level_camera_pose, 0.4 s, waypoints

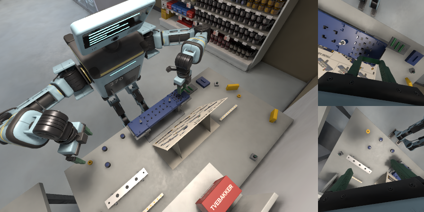R -346 574 196, 0 100 1, -3 -1 100, 110. L 93 681 578, 1 100 0, 61 -1 79, 49. Base. Camera 887, -6 83 56, 100 7 0
R414644299500600501497499600110 L523670394501600500561499579049 B500500500

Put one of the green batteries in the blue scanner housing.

R413643299500600501498499600110 L518672386501600500576499565039
